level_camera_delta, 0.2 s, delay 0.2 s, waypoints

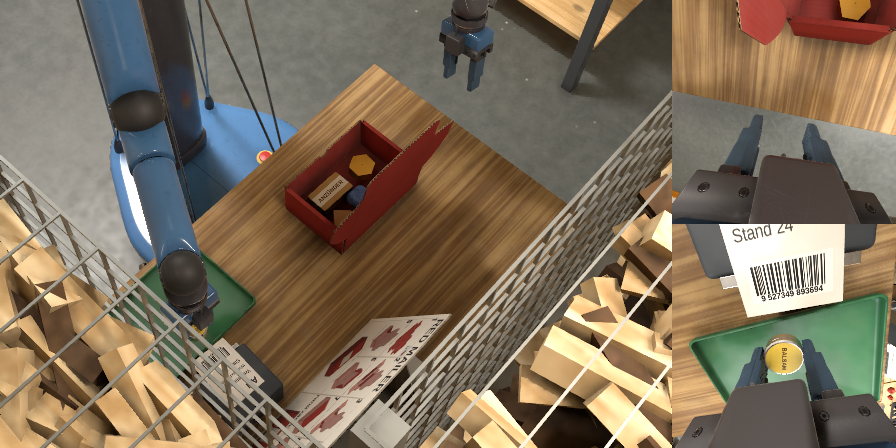R -197 1666 698, 0 100 -1, -71 -1 -70, 43. L 310 1534 1188, 3 96 -27, -71 21 68, 50. Base. Camera 2503, 3 87 48, 100 -4 0

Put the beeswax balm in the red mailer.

R499470500501500500489 L501500500 B500500500
